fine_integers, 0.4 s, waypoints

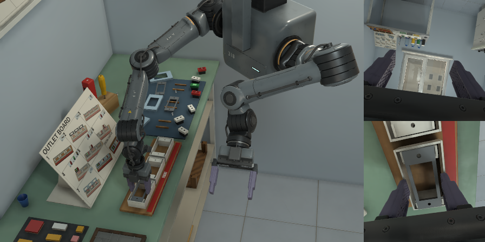R 553 -59 61, -1 -1 -100, -63 78 0, 55. L 511 431 420, 66 56 -50, -64 77 0, 94. Base. Camera 1098 1145 1403, -42 -66 -62, -81 58 -7
55264,-5903,6109,10418,-29541,63,5479,51145,43095,42012,-7262,19925,4172,9400,0,0,0

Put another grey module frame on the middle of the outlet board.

50841,-10109,8266,10391,-29555,90,5979,51145,43095,42014,-7262,19925,4172,9400,-1,4,0
